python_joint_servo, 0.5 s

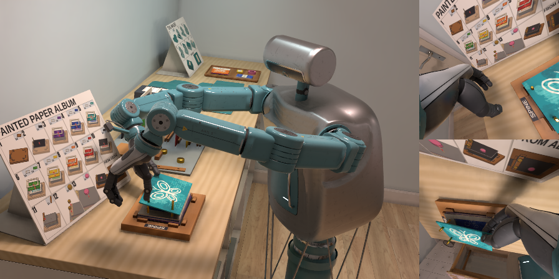R joints 107 6 -91 43 136 -83 105, 600 69 83, -37 92 -13, -4 -16 -99, 4, tips 15 37 124, 21 55 125, 3 57 125. L joints 122 30 -94 51 97 -76 4, 703 261 121, -19 6 -98, -93 30 20, 50, tips 15 -14 124, 21 -79 125, 4 -79 125. Torso joints 157. Base. Camera 933 1384 717, -32 -88 -35, -95 31 9
right.servo_j([1.873, 0.104, -1.581, 0.745, 2.380, -1.451, 1.840])
right.gripper.move(0.004)
right.move_thumb(0.015, 0.037, 0.124)
right.move_index(0.021, 0.055, 0.125)
right.move_middle(0.003, 0.057, 0.125)
left.servo_j([2.123, 0.526, -1.645, 0.895, 1.687, -1.327, 0.067])
left.gripper.move(0.050)
left.move_thumb(0.015, -0.014, 0.124)
left.move_index(0.021, -0.079, 0.125)
left.move_middle(0.004, -0.079, 0.125)
torso.move(0.157)
base.move(0.000, 0.000, 0.000)

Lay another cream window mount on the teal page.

right.servo_j([1.873, 0.112, -1.580, 0.757, 2.380, -1.448, 1.843])
right.gripper.move(0.012)
right.move_thumb(0.015, 0.033, 0.124)
right.move_index(0.021, 0.061, 0.125)
right.move_middle(0.004, 0.060, 0.125)
